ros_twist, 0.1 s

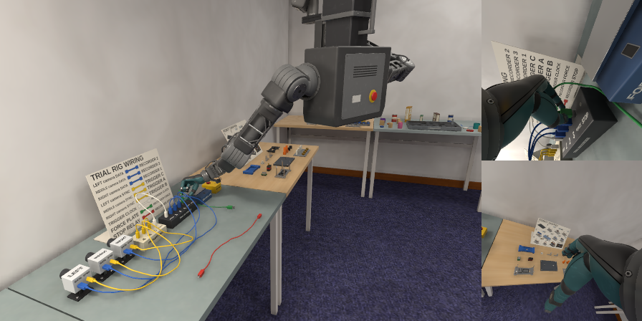R 399 -352 622, 0 0 -100, 100 0 0, 96, tips 15 -12 123, 21 106 124, 4 106 125, -13 107 122. L 548 455 74, -23 69 -69, -85 -49 -21, 2, tips 13 -35 124, 16 -59 126, 7 -45 63, -10 -43 56. Base. Camera -694 1004 681, 77 -56 -30, -60 -80 -4

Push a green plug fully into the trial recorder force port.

right_twist: {linear: {x: 0.000, y: 0.000, z: 0.000}, angular: {x: 0.00, y: 0.00, z: 0.00}}
right_gripper: {position: 0.096}
right_thumb: {thumb_x: 0.000, thumb_y: 0.000, thumb_z: 0.000}
right_index: {index_x: 0.000, index_y: 0.000, index_z: 0.000}
right_middle: {middle_x: 0.000, middle_y: 0.000, middle_z: 0.000}
right_ring: {ring_x: 0.000, ring_y: 0.000, ring_z: 0.000}
left_twist: {linear: {x: -0.016, y: -0.004, z: -0.021}, angular: {x: -0.02, y: -0.05, z: 0.04}}
left_gripper: {position: 0.000}
left_thumb: {thumb_x: 0.009, thumb_y: -0.011, thumb_z: -0.010}
left_index: {index_x: 0.001, index_y: 0.011, index_z: -0.010}
left_middle: {middle_x: 0.000, middle_y: 0.000, middle_z: 0.000}
left_ring: {ring_x: 0.000, ring_y: 0.000, ring_z: 0.000}
cmd_vel: {linear: {x: 0.000, y: 0.000}, angular: {z: 0.00}}
